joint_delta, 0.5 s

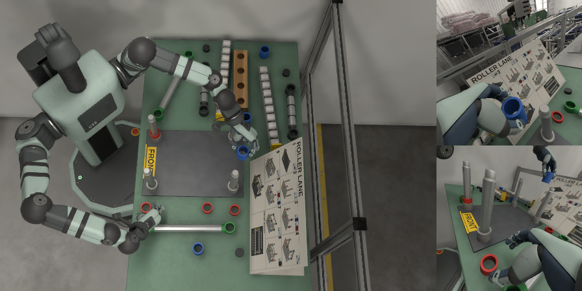R joints 115 30 47 81 17 -62 -71, 481 -94 70, -52 13 -85, 25 97 0, 56, tips 13 5 105, 20 74 106, 5 74 106, -9 34 55. L joints 156 -9 -30 98 -34 -12 45, 594 257 239, 24 -41 -88, -87 -49 0, 34, tips 13 -16 104, 20 -62 105, 5 -62 105, -9 -36 47. Torso joints 655. Base. Camera 914 -200 1656, -26 27 -93, 69 72 2

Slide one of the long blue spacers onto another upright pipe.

R500500500500500502501499t500500500i500500500m500500500r500499499 L486495552459512484509485t501490498i500505499m500505499r500500500
